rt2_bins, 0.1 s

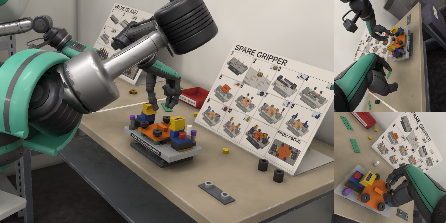R 508 -247 147, -7 -13 -99, 87 -50 0, 30, tips 15 24 124, 24 69 125, 6 69 125, -10 40 66, -21 39 60. L 524 -8 157, 32 -15 -93, -4 98 -17, 22, tips 15 -21 124, 15 -73 125, 6 -43 74, -10 -40 66, -22 -39 60. Base. Camera -584 -722 593, 86 36 -36, 41 -91 6

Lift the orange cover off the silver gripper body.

0 128 127 118 128 128 126 176 128 128 128 128 128 128 128 128 128 128 128 128 128 128 128 128 128 128 128 128 128 196 128 128 128 128 128 128 128 128 128 128 128 128 128 128 128 128 128 128
